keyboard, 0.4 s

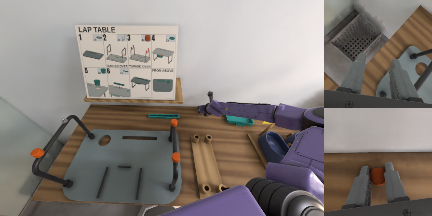R 266 602 551, -10 75 65, 99 0 15, 25. L -518 298 156, -29 82 49, 86 0 51, 40. Base. Head -16 47. Camera 621, 0 73 68, 100 0 0

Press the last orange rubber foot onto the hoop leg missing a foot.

R> d16 r37 s21 q3 x24
